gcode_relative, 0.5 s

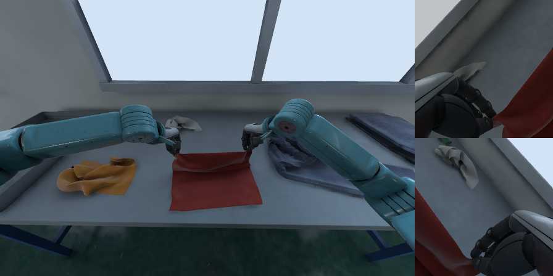R 578 -158 96, 0 1 -100, 95 30 0, 0, tips 16 44 122, 25 54 125, 4 52 124. L 557 123 95, 0 -1 -100, -99 16 0, 0, tips 14 -48 121, 24 -55 125, 4 -50 122. Base. Head 0 40. Camera 198 0 466, 77 0 -64, 0 -100 0

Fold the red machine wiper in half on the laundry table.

T1 G91 G1 X-35.4 Y-2.4 Z-6.5 A1.1 B0.5 C2.6 S0.0
T2 G91 G1 X-35.8 Y-2.6 Z-6.3 A-0.9 B0.3 C-2.7 S0.0
